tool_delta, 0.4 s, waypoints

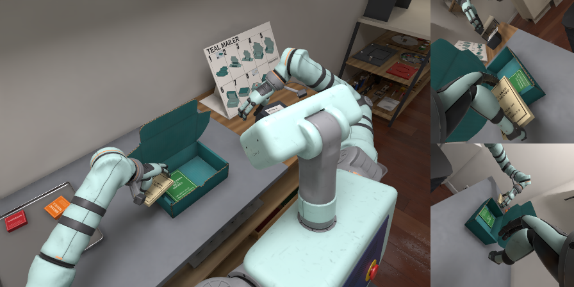R 110 531 698, -26 96 14, -81 -14 -56, 36, tips 12 15 104, 17 64 105, 4 64 105. L -171 617 475, -6 100 5, -57 1 -82, 81, tips 13 17 99, 18 -92 102, 4 -93 103. Base. Camera 1575, 0 68 73, 100 0 0

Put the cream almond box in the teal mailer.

R500500500500500500501t500500500i500500500m500500500 L512440505502500516500t500496501i499509503m499502500 B500500500
